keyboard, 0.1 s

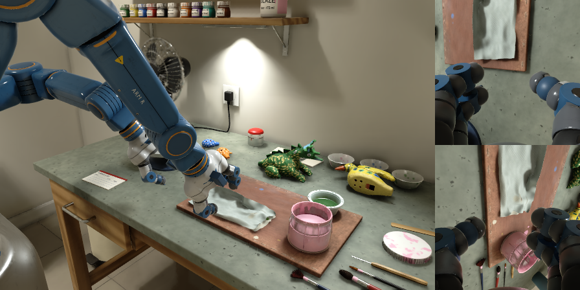R -1 364 630, 37 81 46, 51 -59 63, 45, tips 0 -35 116, 15 33 118, -15 32 117. L -131 365 761, 57 82 8, -50 42 -75, 45, tips 0 35 116, 15 -33 118, -15 -33 118. Camera 491, 0 37 93, 100 1 0

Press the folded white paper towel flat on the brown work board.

R> d1 f2 w5 k1 j1 x1 thumb 0 1 0 index 0 -1 0 middle 0 -1 0 L> a2 r1 w3 x1 thumb 0 -2 0 middle 0 1 0
